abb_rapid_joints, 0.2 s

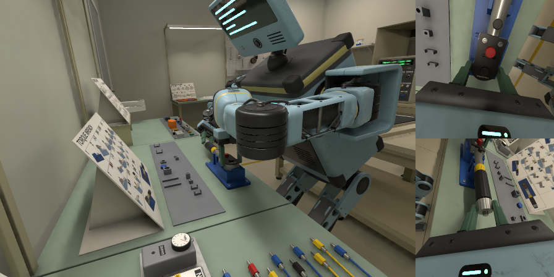R joints 106 106 -108 139 -32 25 -139, 325 -265 56, 37 82 -44, 76 0 65, 33. L joints 119 15 -87 125 88 -94 20, 330 11 71, 0 1 -100, -100 0 0, 56. Torso joints 331. Base. Camera 631 651 368, -31 -91 -28, -94 34 -6
T_ROB_R: MoveAbsJ [106.4,105.9,-108.3,138.7,-32.5,25.3,-139.3], vmax, fine, tool0;
T_ROB_R: g_MoveTo 33.1;
T_ROB_L: MoveAbsJ [118.9,14.8,-87.2,125.0,88.3,-93.8,19.7], vmax, fine, tool0;
T_ROB_L: g_MoveTo 55.8;
Set_torso [330.7];
Set_base [0.0,0.0,0.0];

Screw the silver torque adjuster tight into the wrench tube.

T_ROB_R: MoveAbsJ [100.6,104.1,-99.9,137.6,-37.3,29.3,-124.4], vmax, fine, tool0;
T_ROB_R: g_MoveTo 0.2;
T_ROB_L: MoveAbsJ [118.9,14.8,-87.2,125.0,88.3,-93.8,19.8], vmax, fine, tool0;
T_ROB_L: g_MoveTo 45.8;
Set_base [0.0,-0.1,0.0];
